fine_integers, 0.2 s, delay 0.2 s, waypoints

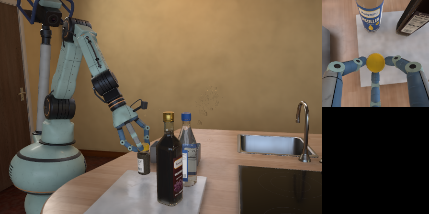R 144 -532 1042, 31 -39 -87, -95 -21 -24, 35, tips 0 -28 147, 25 15 146, -16 9 145. Camera -232 -1350 1320, 48 86 -16, 87 -49 -2
14422,-53171,104202,22440,-19029,7744,3463,0,-2807,14659,2524,1530,14646,-1585,924,14460

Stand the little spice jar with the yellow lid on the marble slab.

14433,-53288,103405,22396,-18978,7804,2057,0,-2430,14502,2115,944,14448,-1584,958,14438
